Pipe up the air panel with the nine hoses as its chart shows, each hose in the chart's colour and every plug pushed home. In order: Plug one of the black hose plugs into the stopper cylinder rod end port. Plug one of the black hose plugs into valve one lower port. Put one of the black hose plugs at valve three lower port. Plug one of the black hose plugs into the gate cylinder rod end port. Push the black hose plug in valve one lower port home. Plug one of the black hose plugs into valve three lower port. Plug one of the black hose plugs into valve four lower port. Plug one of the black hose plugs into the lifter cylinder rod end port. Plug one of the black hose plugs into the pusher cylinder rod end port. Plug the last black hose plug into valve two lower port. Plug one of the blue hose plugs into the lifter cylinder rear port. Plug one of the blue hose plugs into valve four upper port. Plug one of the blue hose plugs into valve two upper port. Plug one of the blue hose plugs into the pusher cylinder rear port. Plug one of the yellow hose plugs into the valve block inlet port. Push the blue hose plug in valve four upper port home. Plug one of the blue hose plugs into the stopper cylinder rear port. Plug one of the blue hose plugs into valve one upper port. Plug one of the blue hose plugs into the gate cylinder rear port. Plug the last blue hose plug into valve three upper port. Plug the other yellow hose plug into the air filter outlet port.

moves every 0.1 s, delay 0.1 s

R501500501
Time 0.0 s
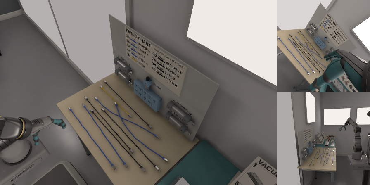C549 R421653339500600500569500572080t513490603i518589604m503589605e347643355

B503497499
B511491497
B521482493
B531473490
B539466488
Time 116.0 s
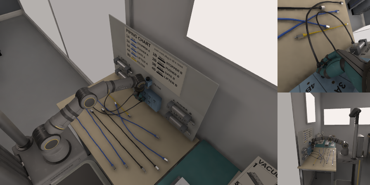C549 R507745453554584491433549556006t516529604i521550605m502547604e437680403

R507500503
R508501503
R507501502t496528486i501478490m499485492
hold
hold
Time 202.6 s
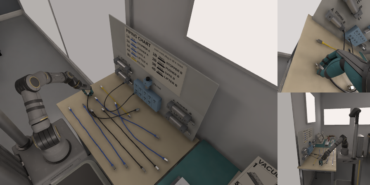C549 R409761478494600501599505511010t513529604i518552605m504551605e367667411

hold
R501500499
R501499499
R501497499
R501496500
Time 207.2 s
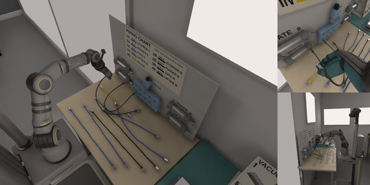C549 R451712479481578559570553452008t512530604i518551605m503551605e391652400

R538506509508513506500
R535509511506510505500
R531510512505508504500
R525510512
R520508511503503501500
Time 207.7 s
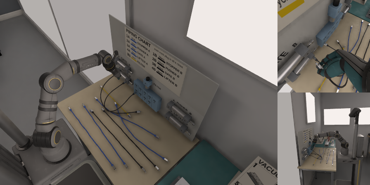C549 R465715483486571569557563447008t512530604i518551605m503551605e400658407

R515506510
R512505508
R509503506
R506502504500500500500
Rt503516494i499492497m500495498
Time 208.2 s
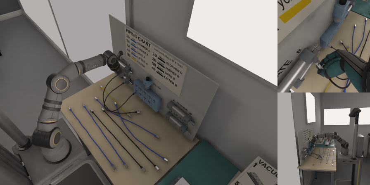C549 R470717487487570570556564447008t512530604i518551605m503551605e405663411

hold
R502499500
hold
hold
hold
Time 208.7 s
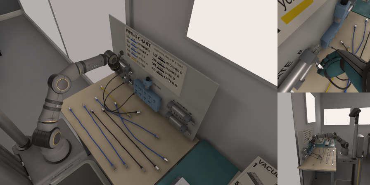C549 R471717488487570570556564447008t513530604i518551605m503551605e406664412

hold
Rt502514495
R502500500
R503501500t501512496i499493498m500496499
R504502501
R504502501t501511496
R504502502i500493498
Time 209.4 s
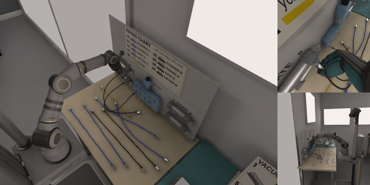C549 R472718488487570570556564447009t513530604i517552605m503551605e406665412

R504501502
R504500502t501510497
R503499500
R502498499
R502497498
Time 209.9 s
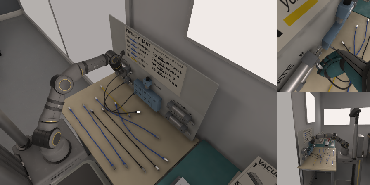C549 R473718489487570570556564447009t513529604i518551605m503551605e408666413

R502496498
R502496497
R502495497
R502495497
R502495497
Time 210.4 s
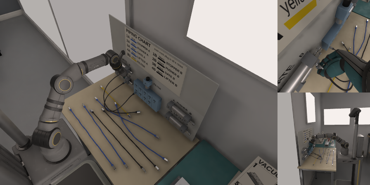C549 R473717488486570570556564447009t513529604i518552605m503551605e408666412

R502495498
R502496498
hold
hold
hold
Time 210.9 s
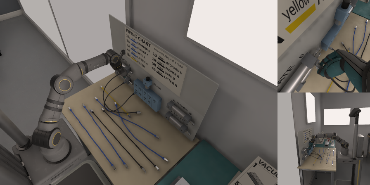C549 R473716488486570570556564447009t513530604i518552605m503550605e408665412

R502498499
hold
R503498500
hold
R503498500
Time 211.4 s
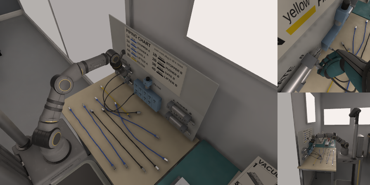C549 R474716488487570570556564447009t513530604i518552605m503550605e408665412

R502498499
hold
hold
hold
hold
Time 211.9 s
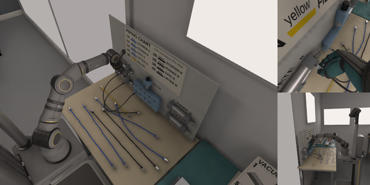C549 R474715488487570570556564447009t513530604i518552605m503551605e408666412

Rt501513495i499492497m501496498
Rt503524489i499485494m501492496
R501500501t504532482i499479490m501489494
R502500502m501487494
R503500503t504530483i499480491m501487493
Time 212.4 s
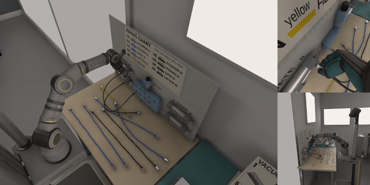C549 R474715488487570570556564447005t513532603i516550604m503551605e408666412

R503500504m501486493
R503501505
R503500506t504529484
R503500507
R504500507
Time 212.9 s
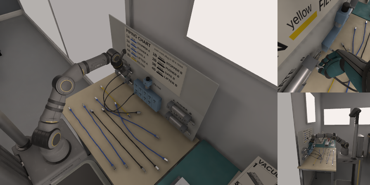C549 R475715488487570570556564447005t512533603i519549605m502552605e410667413

R504501507
R505501508
R505502508t507528485i498481491m502484491
R505502509
hold
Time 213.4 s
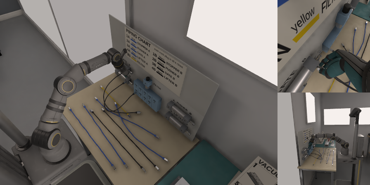C549 R476714489487570570556564446005t509534603i517549605m501553606e412669413

hold
Rt508529483i501479490m504487494
hold
hold
Rt507524486m501488495
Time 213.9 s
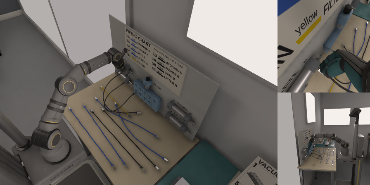C549 R477714489487570570556564447000t510543599i516545603m503549604e412669414

Rt506514493i501487494m500492497
Rt505510496i501490496m500494498
Rt503490505i502507502m500503501
Rt503493505
Rt503495503i501501501m500499500
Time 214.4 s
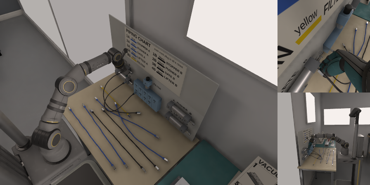C549 R477714489487570570556564447000t510545599i517547604m503551605e412669414

Ri501499500
Rt503495502i501497500m500496499
Rt503497502
R501503505
R500501503t502492503i500501500m500500499
R499500500t502483504i501507501m500505500
R496502499t502478504i501510501m500507500
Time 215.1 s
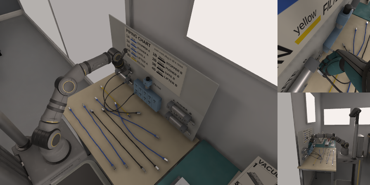C549 R477714489487570570556564447000t511544600i517547604m503550605e412669413

R493504498t502476505i501510502
R491507499t501480503i500509501e490497501
R493506498t500493501i500503500
R495504499t500499500
Ri500499500
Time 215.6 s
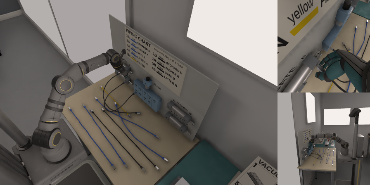C549 R474716489487570570556564447025t513520604i518558605m503557605e409667413

hold
Rt500501500
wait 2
R500501499503500503500t500502500i500498500m500499500
R500501498506500505500t500504499i500497499
Rt500502500i500497500m500498500
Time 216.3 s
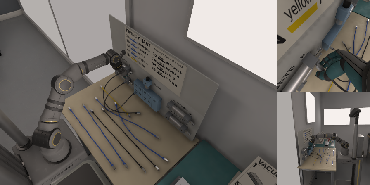C549 R474717489486569571555565448021t513522604i518557605m503556605e408667413

Rt500504500i500495500m500496500
Rm500496500
Rt500503500i500495500m500495500
Rt500503500i500499500m500495500
Rt500504500m500495500
